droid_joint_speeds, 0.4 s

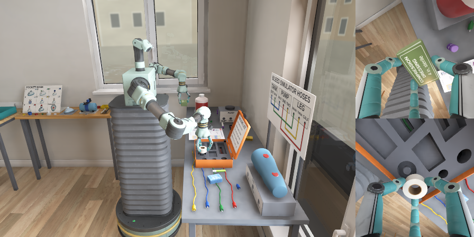R joints 56 45 -72 111 -151 112 -85, 432 -220 100, 0 0 -100, 35 -94 0, 46, tips 0 -30 147, 27 16 147, -26 16 146. L joints 78 97 -90 124 -124 96 3, 285 487 205, 0 0 -100, 100 9 0, 66, tips 0 47 147, 32 -20 146, -32 -21 146. Torso joints 446. Base. Camera 360 -1591 828, -6 93 -35, 100 5 -3

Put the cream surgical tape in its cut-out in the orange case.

[0.01, -0.07, -0.12, -0.06, 0.01, -0.13, 0.12, 0.78, 0.000, 0.000, 0.000, 0.000, 0.000, 0.000, 0.000, 0.000, 0.000, 0.00, 0.00, 0.00, 0.01, 0.00, 0.00, 0.01, 0.64, 0.000, 0.000, 0.000, 0.000, 0.000, 0.000, 0.000, 0.000, 0.000, 0.001, 0.000, 0.000, 0.000]
